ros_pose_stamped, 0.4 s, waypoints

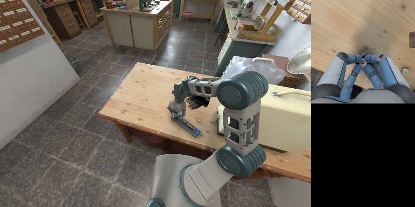R 460 105 48, 0 0 -100, -39 -92 0, 23, tips 0 -20 158, 20 0 158, 0 21 157, -22 0 158. Camera 14 175 726, 60 10 -79, 17 -99 0
pose: {position: {x: 0.4595, y: 0.1046, z: 0.0484}, orientation: {x: 0.980, y: -0.198, z: -0.002, w: 0.000}}
gripper: {position: 0.0226}
thumb: {thumb_x: 0.0000, thumb_y: -0.0204, thumb_z: 0.1578}
index: {index_x: 0.0195, index_y: 0.0000, index_z: 0.1578}
middle: {middle_x: 0.0000, middle_y: 0.0212, middle_z: 0.1573}
ring: {ring_x: -0.0217, ring_y: 0.0000, ring_z: 0.1580}

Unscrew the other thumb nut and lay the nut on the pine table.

pose: {position: {x: 0.4594, y: 0.1048, z: 0.0482}, orientation: {x: 1.000, y: 0.003, z: -0.002, w: 0.001}}
gripper: {position: 0.0052}
thumb: {thumb_x: 0.0000, thumb_y: -0.0137, thumb_z: 0.1550}
index: {index_x: 0.0128, index_y: 0.0000, index_z: 0.1538}
middle: {middle_x: 0.0000, middle_y: 0.0104, middle_z: 0.1535}
ring: {ring_x: -0.0109, ring_y: 0.0000, ring_z: 0.1531}
